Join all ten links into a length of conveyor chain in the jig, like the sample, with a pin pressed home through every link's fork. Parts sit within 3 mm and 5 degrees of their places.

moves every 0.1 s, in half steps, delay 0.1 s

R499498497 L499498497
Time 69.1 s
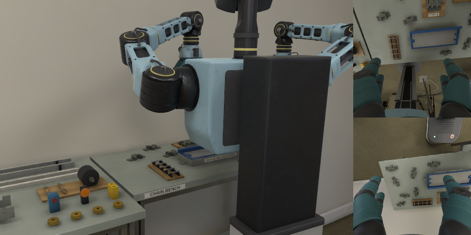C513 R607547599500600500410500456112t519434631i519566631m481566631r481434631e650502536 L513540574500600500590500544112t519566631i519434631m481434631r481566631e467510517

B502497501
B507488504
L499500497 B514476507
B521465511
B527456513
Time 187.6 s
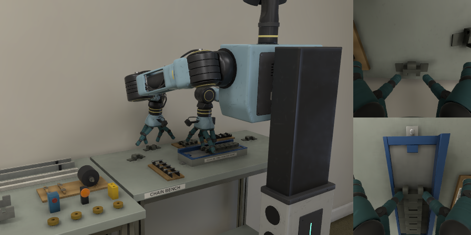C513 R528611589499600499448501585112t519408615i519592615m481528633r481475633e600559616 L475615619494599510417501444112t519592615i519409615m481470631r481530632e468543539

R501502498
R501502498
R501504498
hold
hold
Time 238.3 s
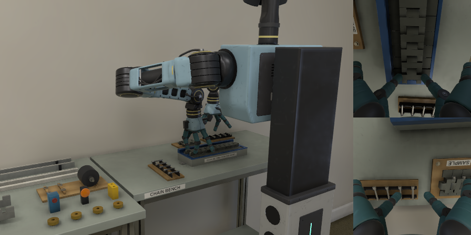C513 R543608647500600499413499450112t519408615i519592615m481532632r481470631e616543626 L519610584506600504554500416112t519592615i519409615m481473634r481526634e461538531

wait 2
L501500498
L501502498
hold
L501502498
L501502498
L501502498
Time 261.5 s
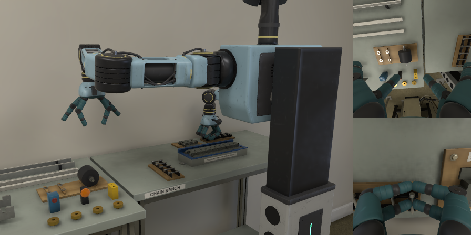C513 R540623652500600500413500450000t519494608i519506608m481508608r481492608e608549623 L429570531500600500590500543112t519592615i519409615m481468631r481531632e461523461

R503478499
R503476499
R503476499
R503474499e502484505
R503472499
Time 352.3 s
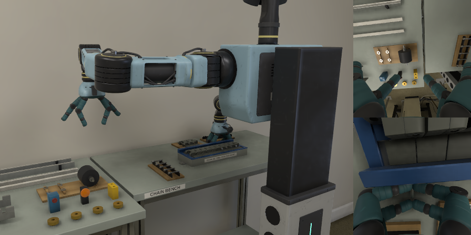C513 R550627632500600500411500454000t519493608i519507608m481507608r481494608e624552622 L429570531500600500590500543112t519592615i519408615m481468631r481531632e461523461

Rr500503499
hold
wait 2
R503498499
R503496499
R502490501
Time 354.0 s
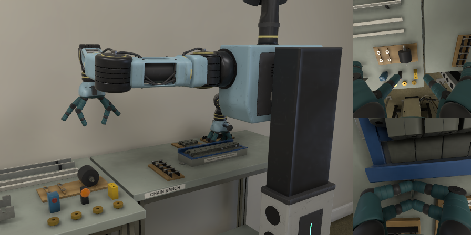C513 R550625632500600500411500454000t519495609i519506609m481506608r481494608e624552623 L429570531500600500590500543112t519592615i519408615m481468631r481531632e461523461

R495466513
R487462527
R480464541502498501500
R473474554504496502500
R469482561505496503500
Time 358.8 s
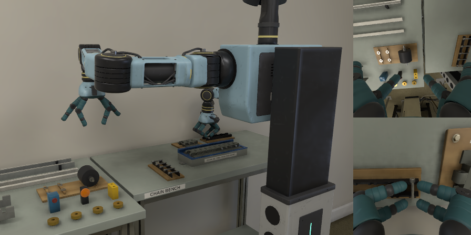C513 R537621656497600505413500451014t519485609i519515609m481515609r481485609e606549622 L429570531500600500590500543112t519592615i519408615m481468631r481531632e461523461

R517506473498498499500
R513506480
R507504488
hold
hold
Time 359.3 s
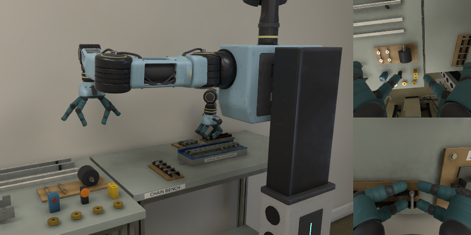C513 R540622652498600504413500450014t519485609i519515609m481515609r481485609e611549623 L429570531500600500590500543112t519592615i519408615m481468631r481531632e461524461

hold
R503502499
R503504499
R504506497
R505506498
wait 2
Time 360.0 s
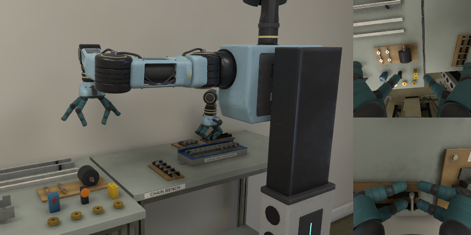C513 R540623652498600504413500450014t519485609i519515609m481515609r481485609e611550623 L429570531500600500590500543112t519592615i519408615m481468631r481531632e461523461

R502500501
hold
hold
hold
R501500498
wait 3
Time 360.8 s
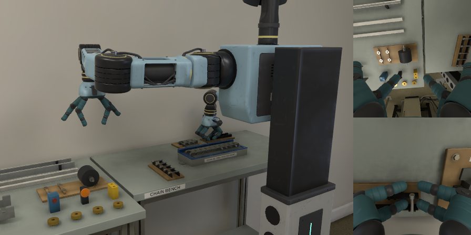C513 R540624652498600504413500450014t519485609i519515609m481515609r481485609e610550623 L429570531500600500590500543112t519592615i519408615m481468631r481531632e461523461

Rt500504501i500495501m500495501r500505500
hold
Rt500505500i500495500m500495500r500505500
Rt500505500i500495500m500495500r500505500
Rt500505500i500495500m500495500r500505500
Rt500505500i500495500m500495500r500501500
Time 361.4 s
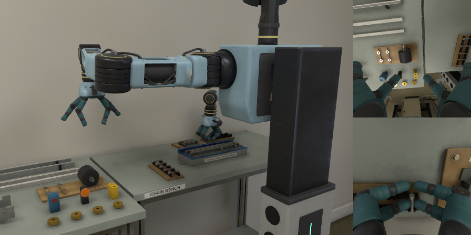C513 R540624652498600504413500450004t519490609i519510609m481510609r481490609e610550623 L429570531500600500590500543112t519592615i519408615m481468631r481531632e461523461

Rt500500499i500499499m500499498r500502498
Rt500500499i500499498m500497497r500503497
Rt500500498
hold
hold
R503492499
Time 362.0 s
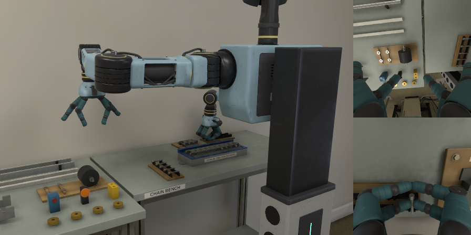C513 R540624652498600504413500450000t519493608i519507608m481508609r481491609e610550623 L429570531500600500590500543112t519592615i519408615m481468631r481531632e461524461

R503482499
R504466500
R505452498
R506434489
R505424478
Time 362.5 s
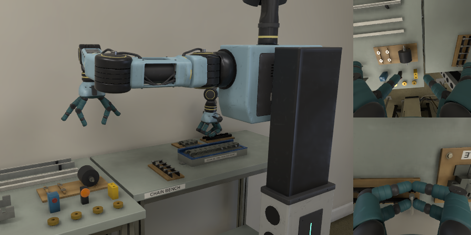C513 R540618652498600504413500450000t519493608i519507608m481508609r481491609e612548624 L429570531500600500590500543112t519592615i519408615m481468631r481531632e461523461

R510432453
R513452427498498499500
R516472408496498498500
R518484400e522498501
R517492398494498499500
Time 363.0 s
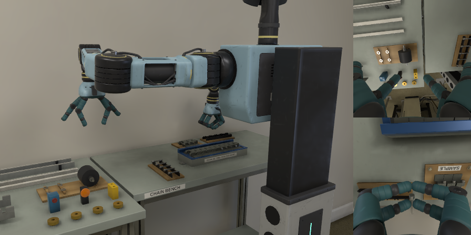C513 R542606639498600504414500449000t519493608i519507608m481508609r481491609e618545625 L429570530500600500590500543112t519592615i519408615m481468631r481531632e461524461

R519498399
R518502396495498497500
R517502398
R517504398495498497500
R517506398
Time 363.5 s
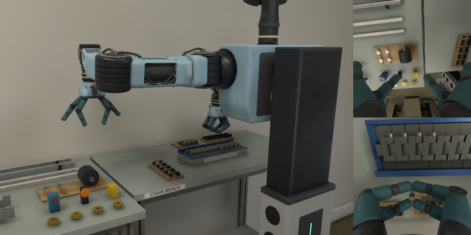C513 R545606620499600502414500448000t519493608i519507608m481508609r481491609e622546625 L429570531500600500590500543112t519592615i519408615m481468631r481531632e461523461

R518508396
R517508398496498498500
R516510399
R515514401496498498500e477520492
R516522404e476522489
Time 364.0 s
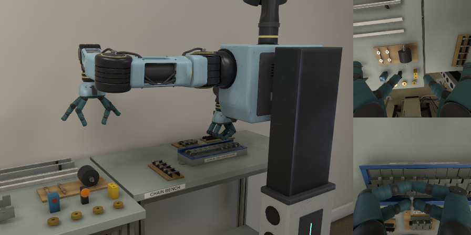C513 R548607598500600500415500447000t519493608i519507608m481508609r481491609e620551623 L429570531500600500590500543112t519592615i519408615m481468631r481531632e461523461

R514530412
R508540436
R502546462
R499540486
R499530497
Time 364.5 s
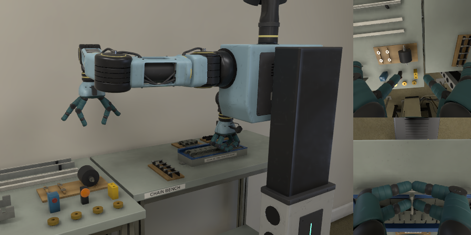C513 R549615581501600499415500447000t519493608i519507608m481508609r481491609e615556620 L429570530500600500590500543112t519592615i519408615m481468631r481531632e461523462

R502516501499500502500
R502506501
hold
hold
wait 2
R502500501
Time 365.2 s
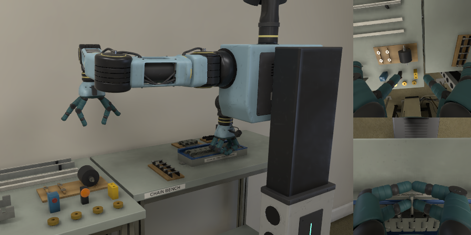C513 R549618581500600499415499447000t519493608i519507608m481508609r481491609e615558619 L429570531500600500590500543112t519592615i519408615m481468631r481531632e461523461

R500500504498502499500
R499500506
R497500505
R497500505
R499500506
R499500506
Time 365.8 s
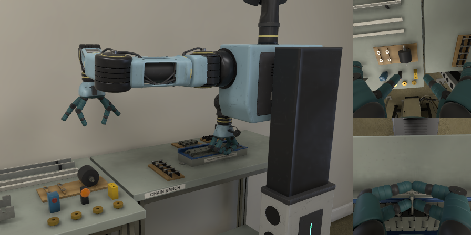C513 R548618582501600498415499448000t519493608i519507608m481508609r481491609e615558619 L429570531500600500590500543112t519592615i519408615m481468631r481531632e461523461

R499500506
R499500506
R499498506
R497498505
R496500507
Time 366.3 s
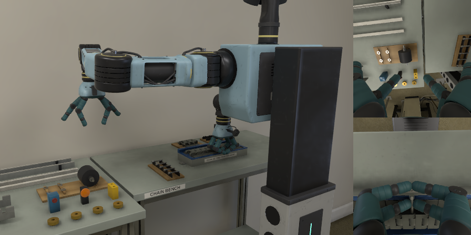C513 R547619584501600498415499448000t519493608i519507608m481508609r481491609e615557620 L429570531500600500590500543112t519592615i519408615m481468631r481531632e461523461

R496500507
R499500506
R500498504
hold
hold
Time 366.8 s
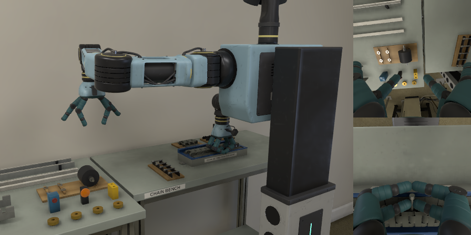C513 R546618585501600498415499448000t519493608i519507608m481508609r481491609e615557620 L429570531500600500590500543112t519592615i519408615m481468631r481531632e461523461

hold
Rm500498498
Rt500499501i500501500m500500499r500501499
Rt500495501i500505501m500503500r500498500
R503500499t500494501i500507501m500505500r500495500
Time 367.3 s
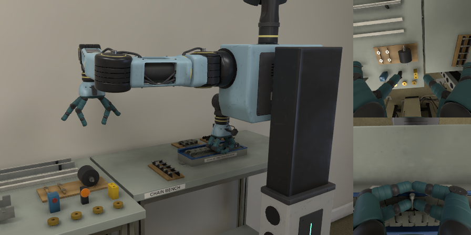C513 R546618585501600498415499448000t519492608i519507608m481509609r481491609e614557620 L429570531500600500590500543112t519592615i519408615m481468631r481531632e461523461

Rt500495501m500505500r500495500
Rt500497500
hold
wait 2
R506500497
R511500492
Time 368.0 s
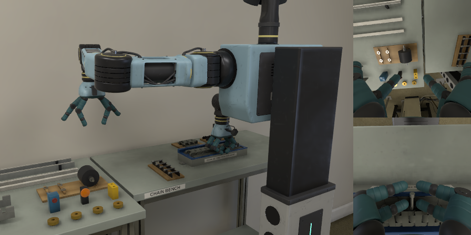C513 R546618585501600498415499448012t519486609i519514609m481514609r481486609e614557620 L429570531500600500590500543112t519592615i519408615m481468631r481531632e461523461

R515498485
R519498478502500501500
R519498474
R520500472502500501500
R515500476
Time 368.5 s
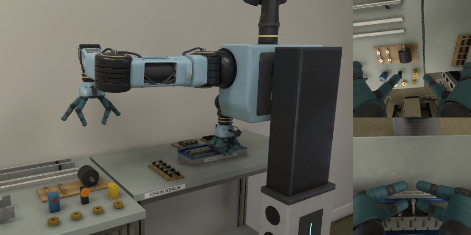C513 R549618581500600499415500448012t519486609i519514609m481514609r481486609e616558620 L429570531500600500590500543112t519592615i519408615m481468631r481531632e461523461

R511500483
R508500490
hold
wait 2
Rt500505500i500495500m500495500r500505500
hold
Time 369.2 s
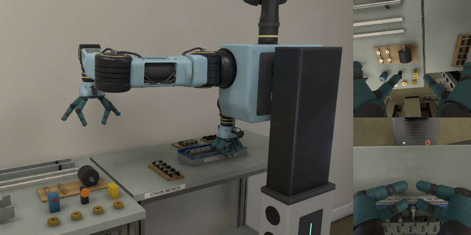C513 R551618579500600499415500448012t519486609i519514609m481514609r481486609e616559619 L429570531500600500590500543112t519592615i519408615m481468631r481531632e461523462

R499498502t500505500i500495500m500495500r500505500
R498498504502498501500t500505500i500495500m500495500r500505500
R496498507t500505500i500495500m500495500r500505500
R497500510i500495500m500495500r500505500
R497500510500500500500t500502498i500496497m500496497r500504497
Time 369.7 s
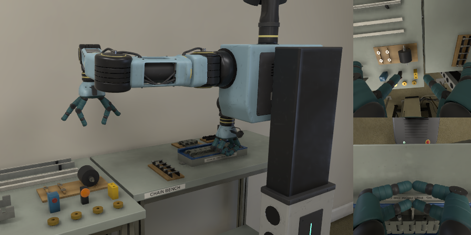C513 R550618579500600500415500447000t519493609i519507609m481508609r481493609e615558619 L429570531500600500590500543112t519592615i519408615m481468631r481531632e461523462

R496500511t500506495i500490492m500491493r500509493
R493500512t500509492i500485487m500486488r500514488
R492500514t500510492i500485487m500485487r500514487
R492500514m500486488r500514488
R492498514t500509493
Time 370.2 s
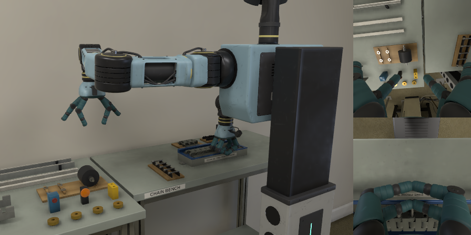C513 R549618581500600500415500447000t519495608i519505609m481505608r481495608e615558619 L429570530500600500590500543112t519592615i519408615m481468631r481531632e461523462

R492498514
R493500517
R492502519
R491502520
R490500518
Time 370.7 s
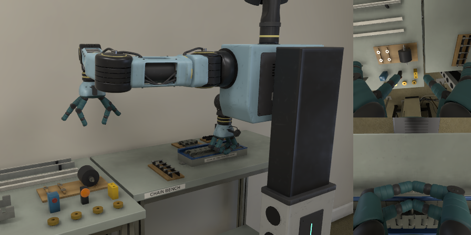C513 R548618583500600500415500447000t519495608i519505609m481505608r481495608e615557619 L429569530500600500590500543112t519592615i519408615m481468631r481531632e461523462

R491500516
R493500512
R495500513
R495500513
R495500513
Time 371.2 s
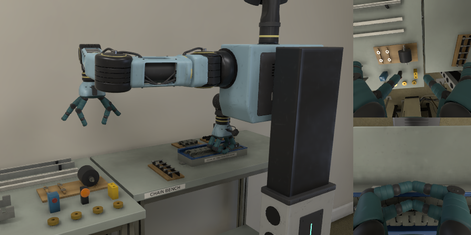C513 R547618585500600500415500447000t519495608i519505609m481505608r481495608e615557620 L429570530500600500590500543112t519592615i519408615m481468631r481531632e461523462

R495500513
R494500511
R494500511
R493500512
hold
